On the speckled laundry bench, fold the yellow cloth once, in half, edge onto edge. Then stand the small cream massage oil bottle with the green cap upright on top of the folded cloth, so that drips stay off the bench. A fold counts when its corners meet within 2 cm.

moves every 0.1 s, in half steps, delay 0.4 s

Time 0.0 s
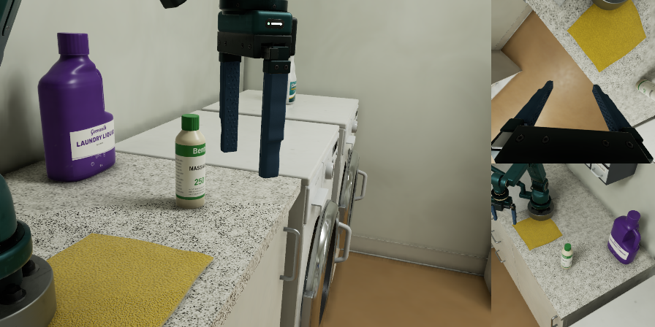C518 R503536357500600500455500590080

hold
R495512511500494500500
R488530528500484500494
R475554549500470500500
R462572566500458500496
R446586572500450500500
R431594572500446500496
R417596564500442500500
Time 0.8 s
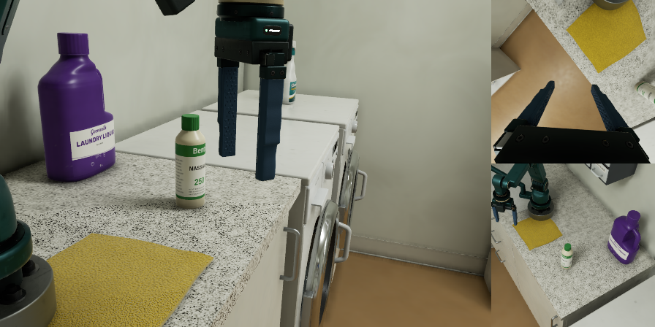C518 R502538360500600500452500588074

R406594552502440501496
R398590537502440501500
R393586523502442501500
R402574509501448502500
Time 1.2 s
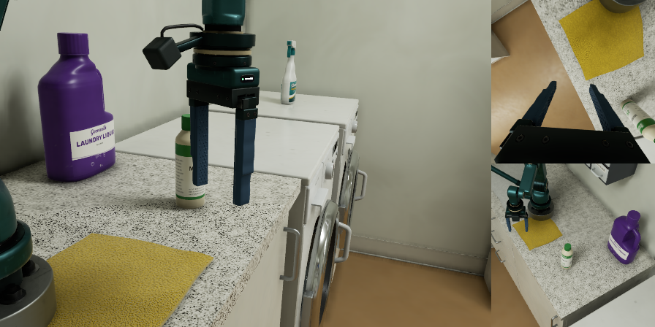C518 R494551370500600499431501572066

R415558498499456502500
R441538494499468502500
R466522494500482500497
R484510498502492501497
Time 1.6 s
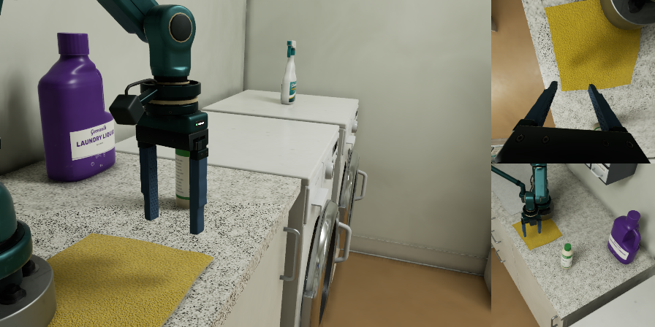C518 R478565376501600500412501547062

hold
hold
hold
hold
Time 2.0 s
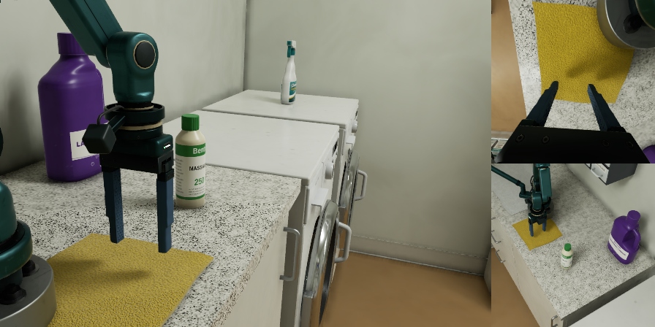C518 R469572376501600500405501531059

hold
R500520500
R500540500
R500550500
R501546502
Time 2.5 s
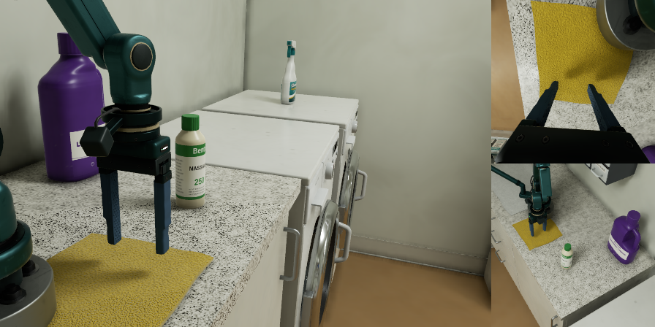C518 R469572376500600500405500531059

R513530518
R527516535
R541506553500500500500
R548504564
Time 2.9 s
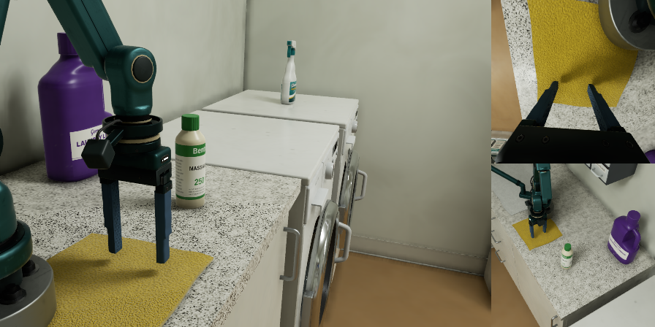C518 R469576376500600500405500531059

R552504567
R552504567
R548504564
R544500558
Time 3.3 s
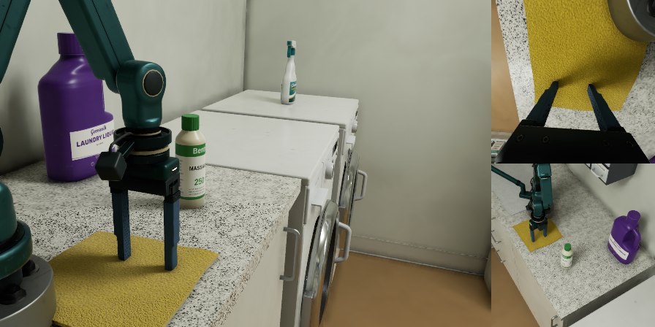C518 R472579380500600500405500531059

R526480541
R502458523501500498490
R455452506499500496500
R412462495500500494487
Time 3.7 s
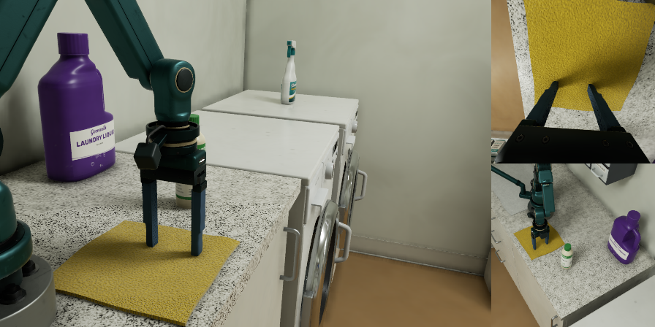C518 R479579390500600499405500531059

R379478488498500493500
R367488487498500493495
R377492486498500493500
R398494487497500495500
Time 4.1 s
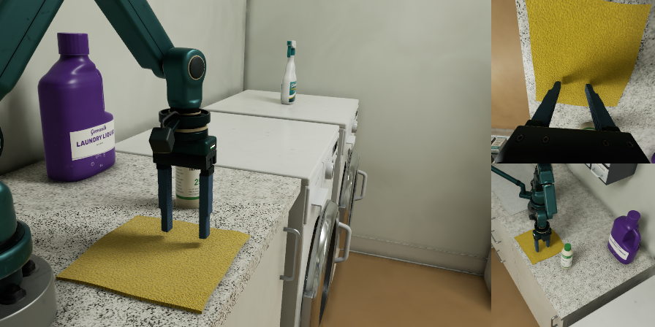C518 R481575395501600499405501531049

R432498491499500498500
hold
R484500498
hold
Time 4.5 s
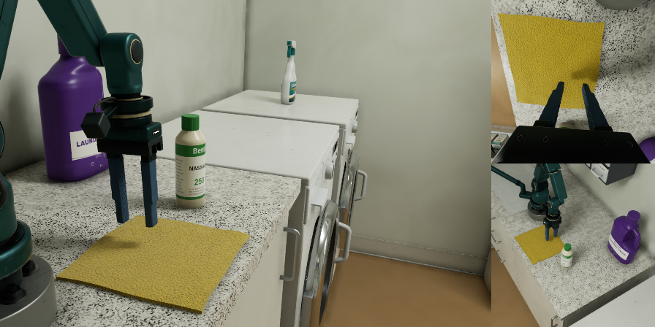C518 R462572393506600498405506531036

hold
hold
R495516496500498500500
R493532496
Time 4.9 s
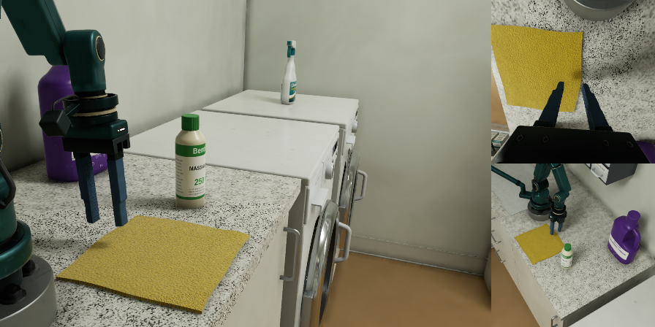C518 R454572392507600498405507531036

R491542493
R495542496
R496534499
R498528499500500500494
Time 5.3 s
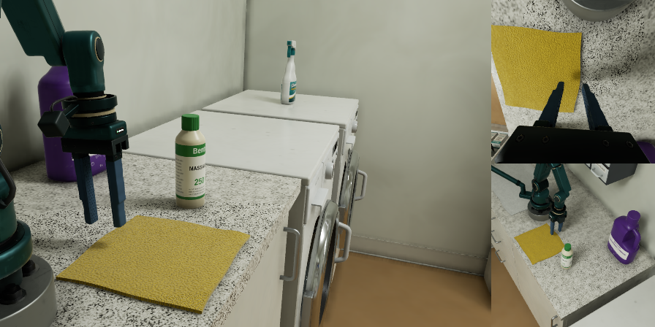C518 R453573392507600498405507530036

hold
R500508500499500498491
R500504500499500496500
R500506500498500493490
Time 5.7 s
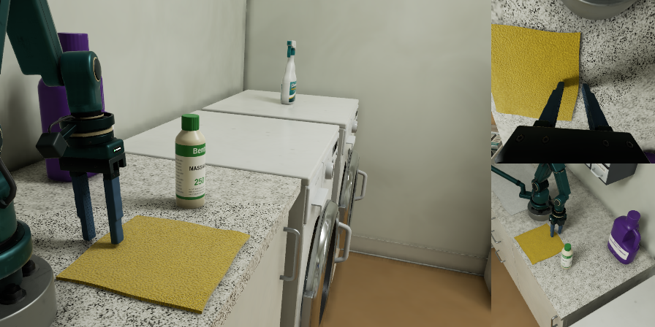C518 R452579391507600498405507530033

hold
R500506500497500495492
R500504500497500495492
R500504500498500493494
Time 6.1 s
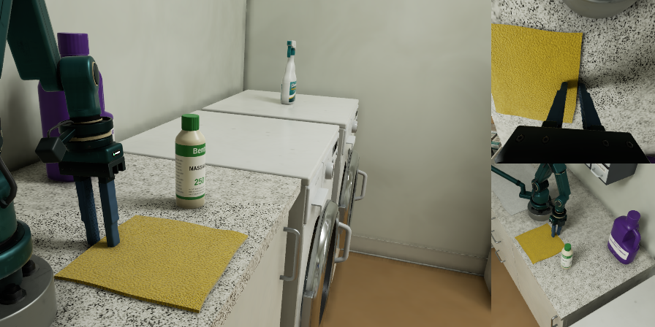C518 R452580391509600497405509530017

R502502501499500496494
R502500499501500498494
R505496497503500505494
R507492498503500511495
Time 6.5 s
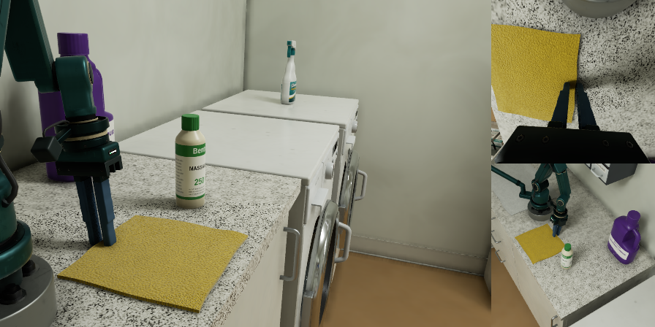C518 R452580391512599496405512530013

R509484496505500518500
R514476496507500525500
R519470493510500530500
R521468493511500532500
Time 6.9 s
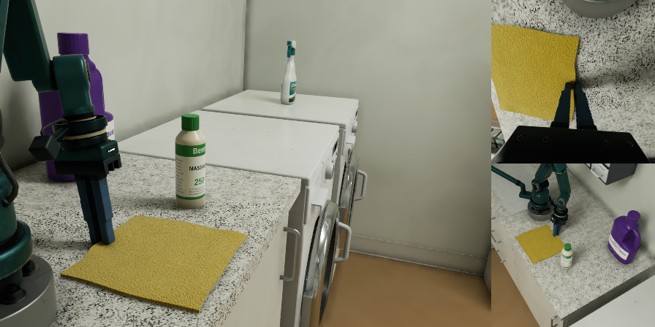C518 R452579391512599496405513530008

R516474496509498526500
hold
hold
R500498500501500502500
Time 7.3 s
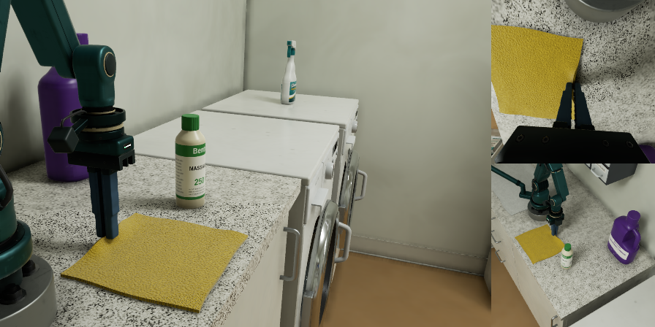C518 R455576390499600500405500530004

hold
hold
hold
R518488495503500511500
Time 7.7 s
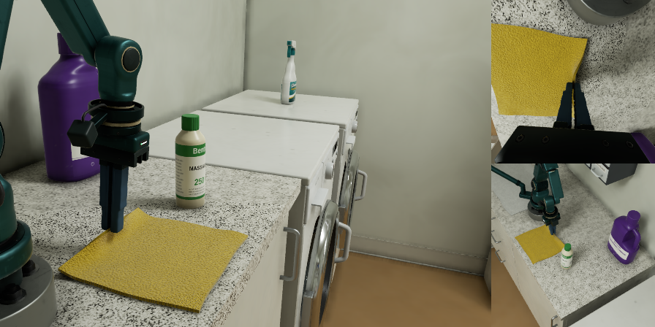C518 R456573390490599503405490529004

R536476490505500524500
R552468484510500536500
R562470480515500542500
R564476479516500544500
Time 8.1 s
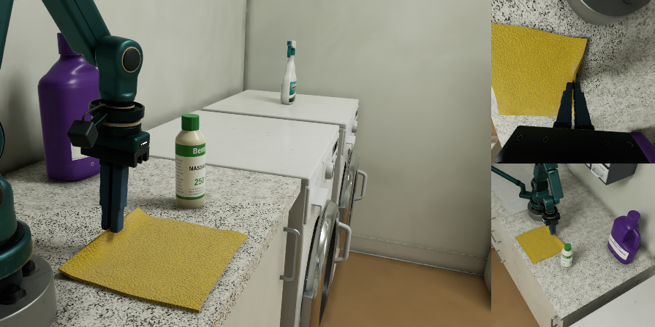C518 R456573390490599503405489529004

R569482478516500544500
R573488477514498544500
R580492475512498539500
R587498473510500530500
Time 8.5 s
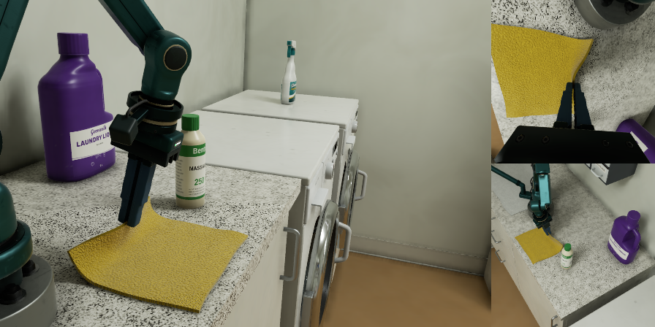C518 R464569387472596508409471529004

R590502470507500521500
R588510469505500512500
R583516472502500507500
R574526475
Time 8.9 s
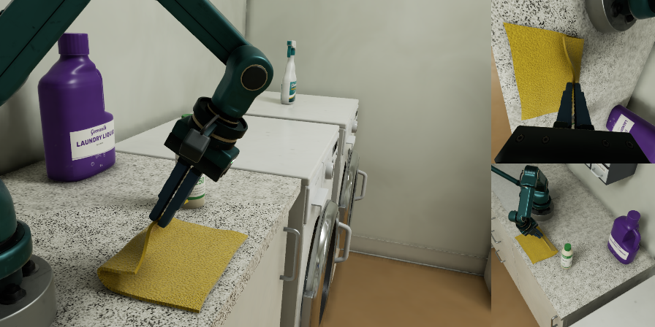C518 R475567384451586515418448525004

R562532480
R546538486
R532538490
R518530495
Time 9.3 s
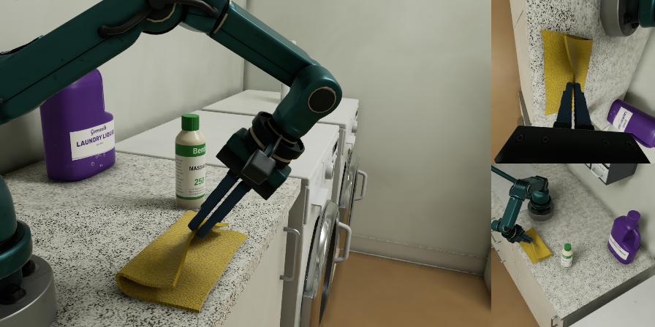C518 R489568380444581517423441524004

hold
hold
hold
hold
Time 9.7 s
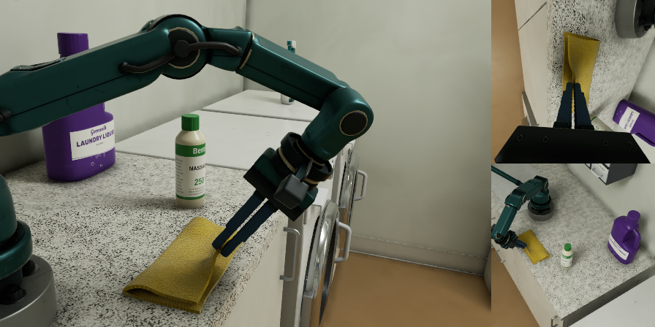C518 R496573377444581517423441524004

R502498501500500500512
R502494501501500498526
R502490501499500498500
R502482499497500495514
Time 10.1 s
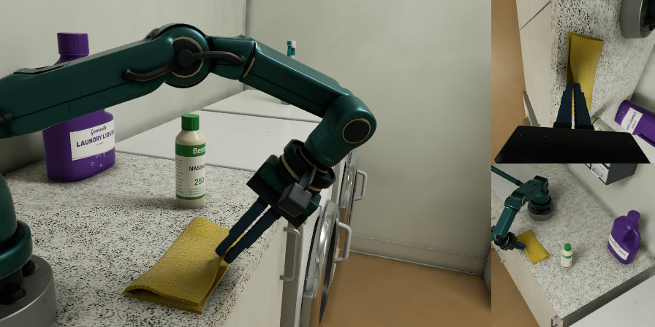C518 R497575377444581517423441524004

R506464500496500491500
R509442505500498485511
R505430535514492479500
R495428569531484471506
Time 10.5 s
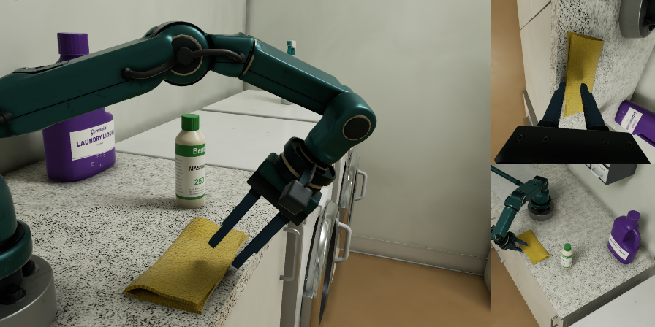C518 R497574377445582517422442524042

R478436606549478466500
R465442627560476463507
R454444639567478461500
R446442638568482457508
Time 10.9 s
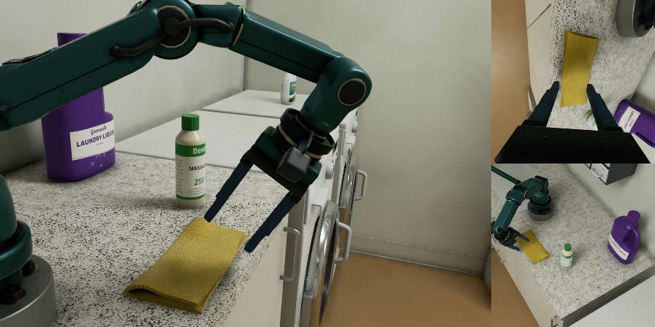C518 R498566380451585518417448521061

R440438630568488453500
R438438615564492450504
R444446588551498454500
R454460558538502463500
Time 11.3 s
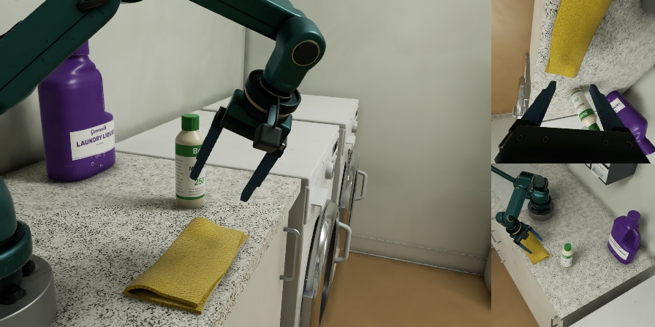C518 R493557399465585539407463496075

R470476531524502476500
R483488514
hold
hold
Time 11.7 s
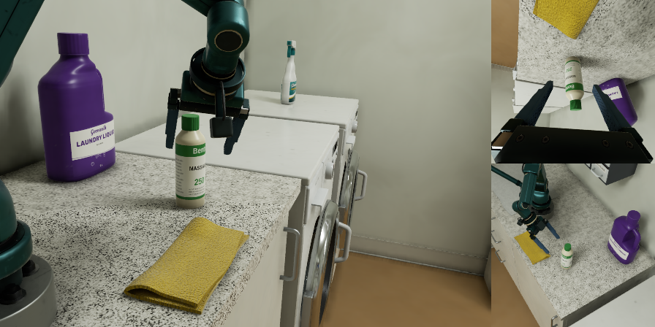C518 R484548416483575564402491484080

R499498502500500500500
R500500500
hold
R499502502
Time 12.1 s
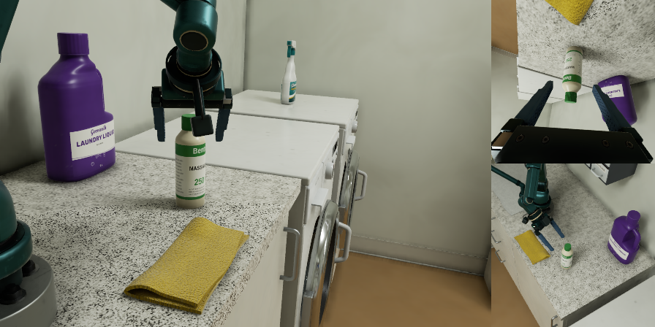C518 R481545419489571570401500485080

R498516516
R495532532
R493548548
R492558556
R491562562
R491564562
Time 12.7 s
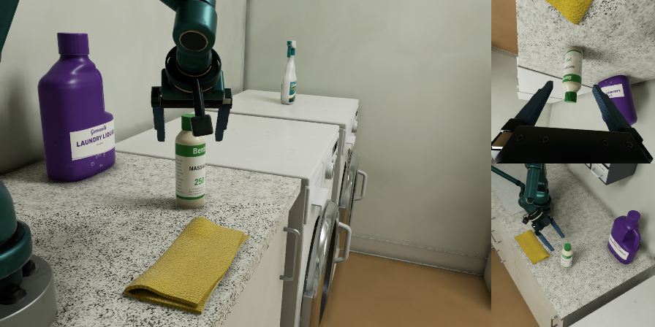C518 R481546419490571570401500485080

R492558556
R493550548
R495534532
R497518518
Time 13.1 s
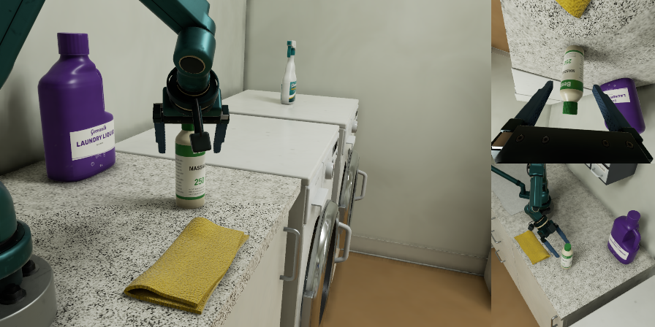C518 R479554427489571570401500485080

hold
R501502502500500500460
R500500500500500500460
R500500500500500500460
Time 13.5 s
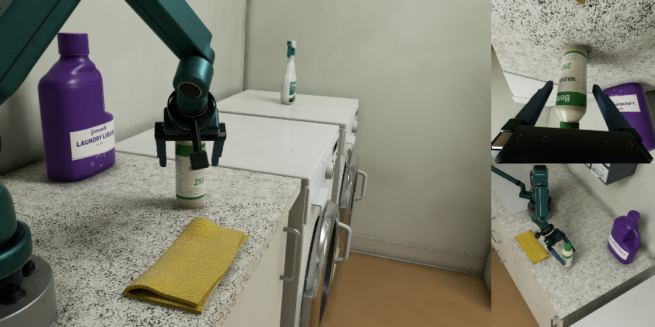C518 R478562435489571570401500485080

R500500500500500500490
R500496500500500500490
R500478500500500500490
R500458500
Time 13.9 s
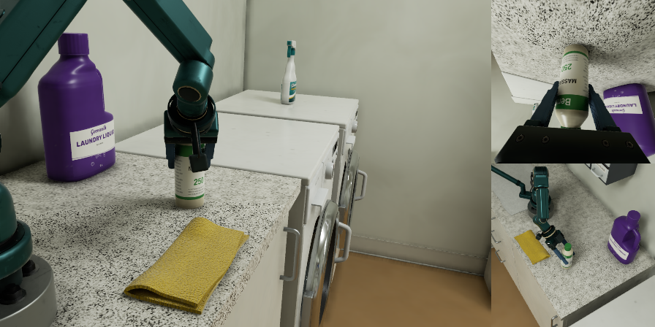C518 R478563436489571570401500485051

R500442500
R500440500
R500456500
R500474500
hold
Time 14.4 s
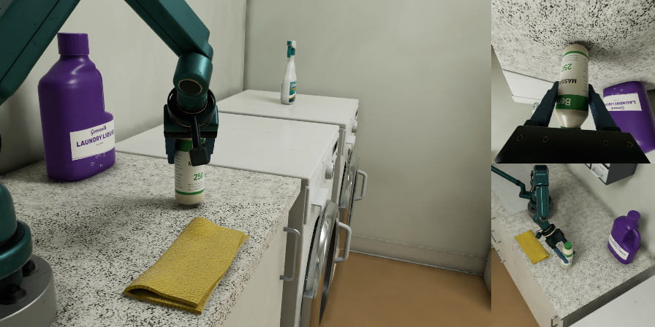C518 R478560436489571570401500485051

hold
hold
hold
R506498466500506500500
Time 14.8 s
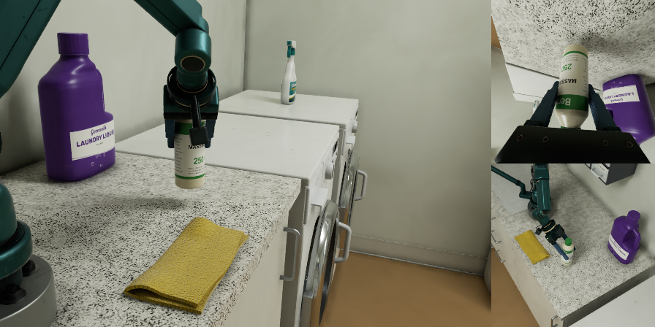C518 R478553436489571570401500485051

R514498431500510500500
R521498392500516500500
R524500365500520500500
R527500349500522500500
R527500341500524500500
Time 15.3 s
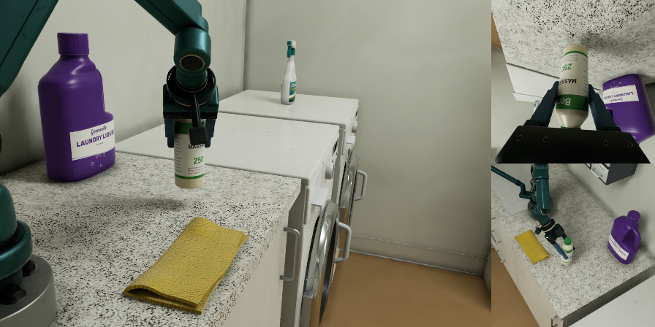C518 R478553434490571570401500486051

R527500339498524501500
R526504343498524501500
R521522369498520501500
R514540402498514499500
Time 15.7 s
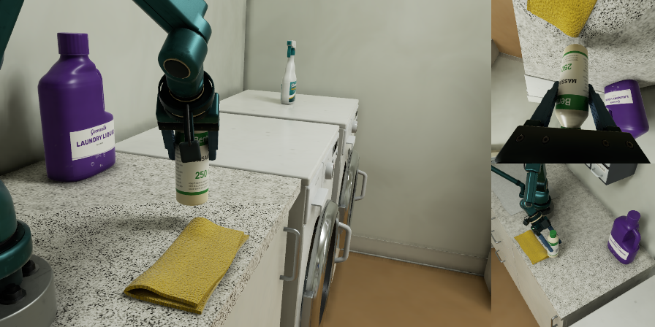C518 R483553414498570571400500497051

R507548440
R503544470
R499530487
hold
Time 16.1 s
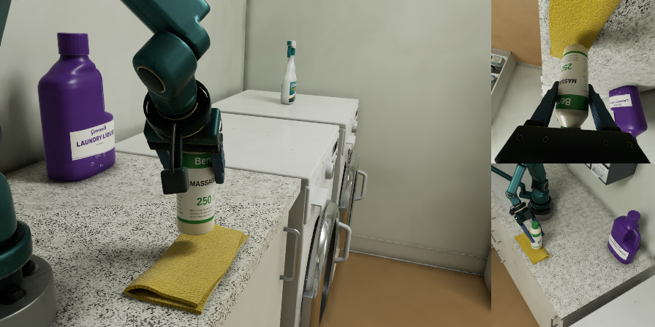C518 R487554391506570571400500509051

R501506498
R501502498
hold
hold
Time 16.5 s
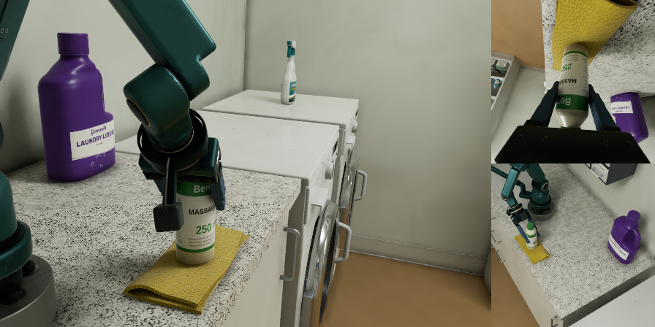C518 R487560386508571570401500511051

R500500500500502500529
hold
R500500500
hold
R499498496
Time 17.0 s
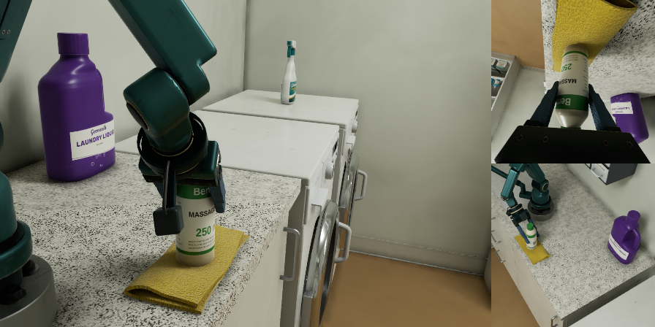C518 R487561386508571570401500511051

R497480480
R496456462
R495436444
R494424434
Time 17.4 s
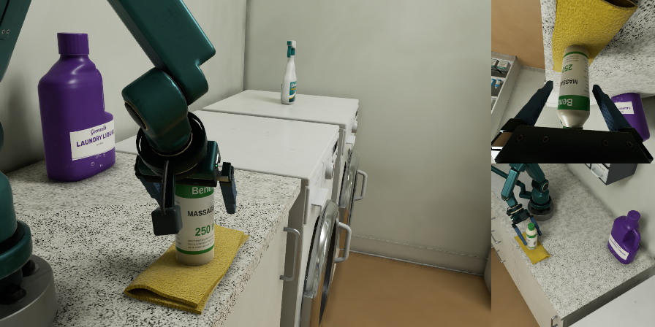C518 R487561386509571570401500512080

R492418427
R490412426
R490398426
R489388430499498502500
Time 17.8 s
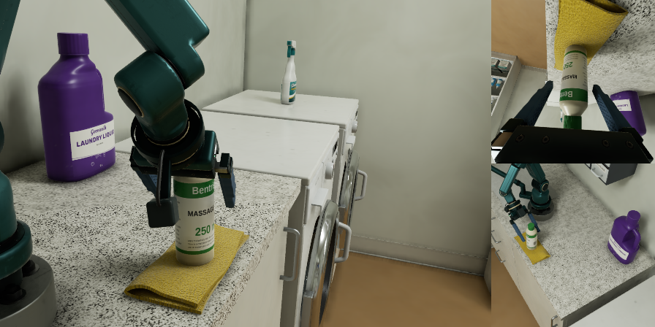C518 R487556381509571570401501512080

R490390441
R492404454
R494436471
R496464484
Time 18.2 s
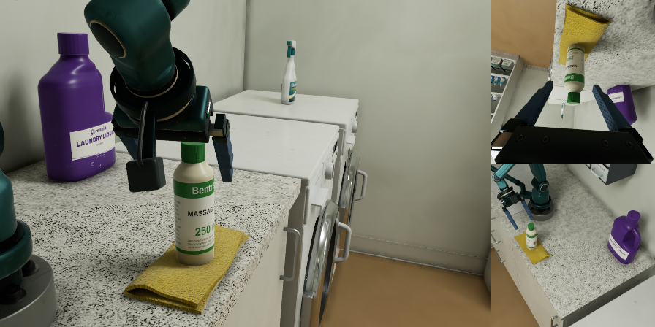C518 R486542370509571570401501512080

hold
hold
hold
hold
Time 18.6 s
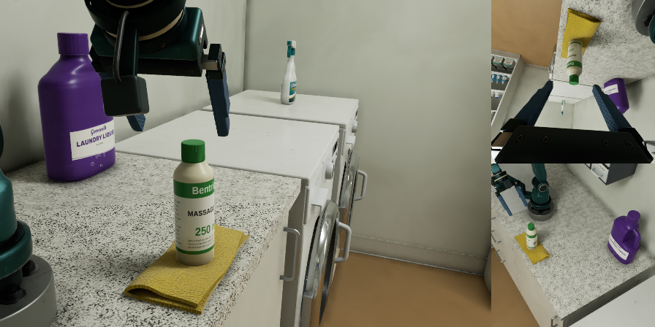C518 R485527362508571570401500511080

hold
hold
hold
hold
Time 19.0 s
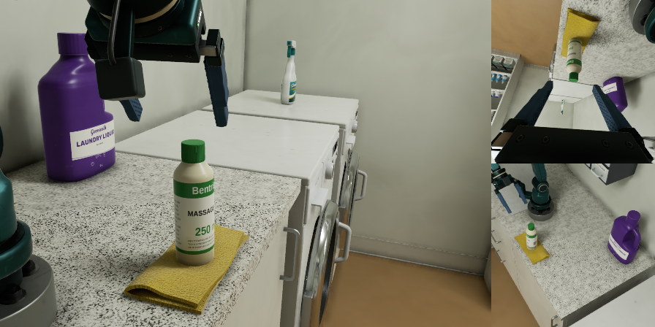C518 R484525361508571570401500511080

hold
hold
hold
hold
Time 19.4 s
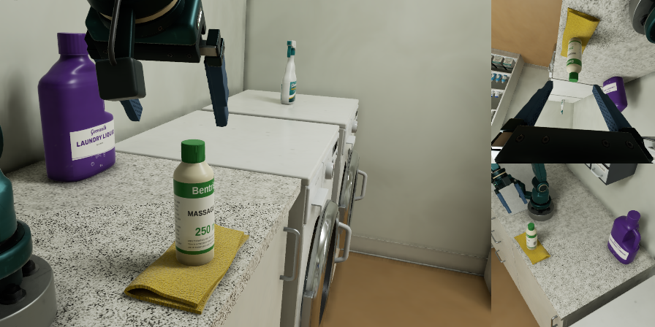C518 R484525361508571570401500511080

hold
hold
hold
hold
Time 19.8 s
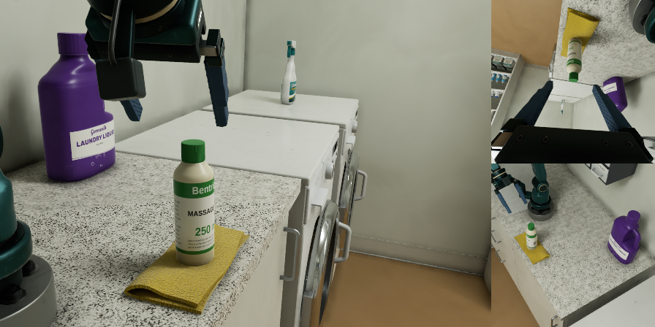C518 R484525361508571570401500511080

done
